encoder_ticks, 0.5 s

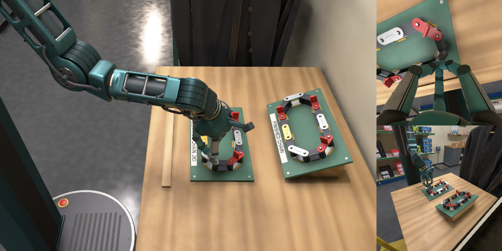R joints 19 23 69 35 -71 118, 544 -92 69, 0 0 -100, -79 -61 0, 0, tips 0 -6 153, 7 4 152, -6 3 153. Torso joints 839. Base. Camera 453 -681 752, 4 71 -70, 100 -5 1
2259,2313,2833,2444,1241,3393,0,0,-6,153,7,4,152,-6,3,153,839,0,0,2048

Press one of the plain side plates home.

2261,2315,2819,2445,1250,3386,1,0,7,145,-7,-4,143,10,-6,142,839,0,0,2048
